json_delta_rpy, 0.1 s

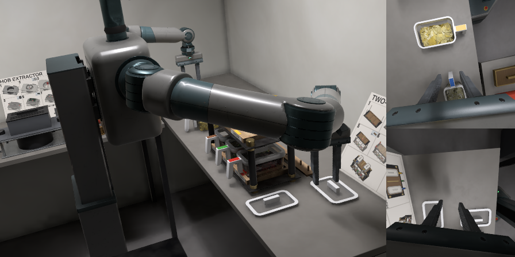R 547 -329 128, 0 0 -100, -97 22 0, 50. L 473 698 169, -1 -2 -100, -100 8 1, 57. Base. Camera -117 -1295 820, 25 89 -39, 94 -32 -12

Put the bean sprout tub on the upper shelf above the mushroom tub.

{"left": {"position": {"x": 1.4, "y": 7.7, "z": -12.3}, "rotation": {"roll": -0.1, "pitch": -0.3, "yaw": 0.7}, "grip": 0.48}}
